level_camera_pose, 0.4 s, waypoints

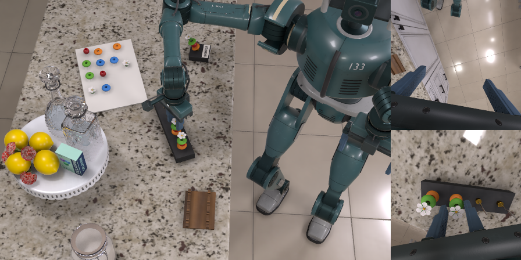R -56 1431 1008, 0 100 0, -65 0 76, 32. L 410 1173 726, 0 100 0, 84 0 -54, 110. Base. Camera 1526, 0 83 56, 100 0 0
R486858502500600500435500576032 L602793431500600500584500446110 B500500500

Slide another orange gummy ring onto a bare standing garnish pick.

R485851506500600500435500576032 L602793432
